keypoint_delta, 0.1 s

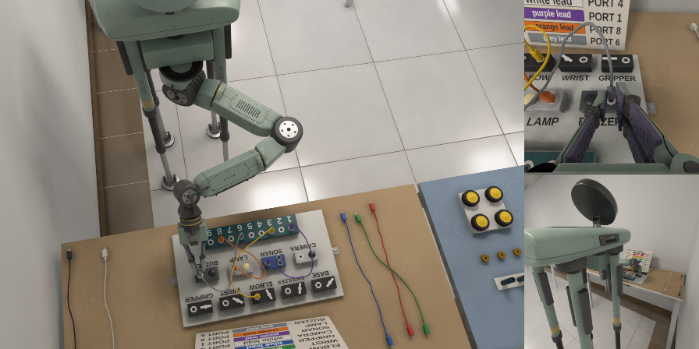R -117 1449 316, 13 67 -73, -98 -1 -19, 13. Base. Camera 1533, 5 92 40, 100 -6 0

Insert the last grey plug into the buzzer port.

R501510500487500497512500502 B500500500
